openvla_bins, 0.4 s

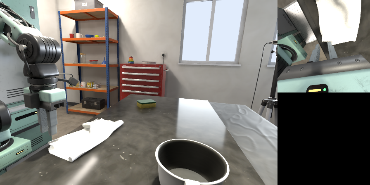R -263 107 429, -3 98 21, 91 11 -41, 26. Camera 253, 2 -98 -21

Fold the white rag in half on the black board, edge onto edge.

123 150 139 127 145 131 47
